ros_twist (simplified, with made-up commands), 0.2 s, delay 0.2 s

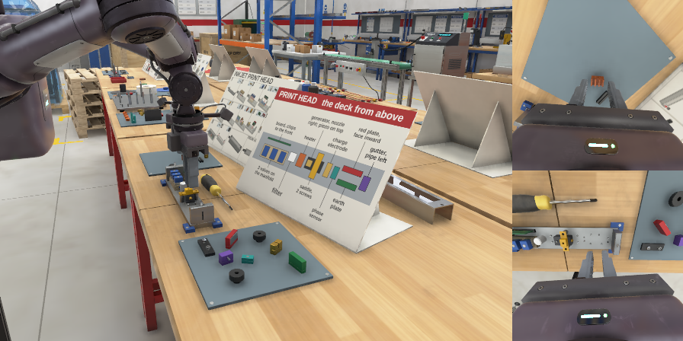R 414 -144 997, 0 0 -100, 10 -99 0, 16. L 492 282 945, 0 0 -100, 85 53 0, 38. Base. Camera 230 -995 1329, 35 87 -34, 93 -37 0

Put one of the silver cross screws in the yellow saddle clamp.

right_twist: {linear: {x: -0.028, y: -0.222, z: -0.063}, angular: {x: 0.01, y: 0.00, z: 0.23}}
right_gripper: {position: 0.016}
left_twist: {linear: {x: 0.000, y: 0.000, z: 0.000}, angular: {x: 0.00, y: 0.00, z: 0.00}}
left_gripper: {position: 0.038}
cmd_vel: {linear: {x: 0.000, y: 0.000}, angular: {z: 0.00}}
